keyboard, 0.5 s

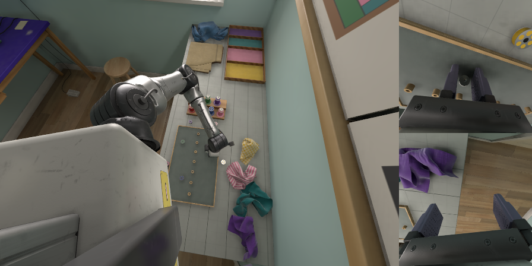R 194 666 -345, 0 100 0, 20 0 -98, 94. L 68 787 190, -10 99 0, 2 0 -100, 27. Head 79 69. Camera 815, 0 93 36, 100 0 0

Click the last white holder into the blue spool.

L> r2 x18
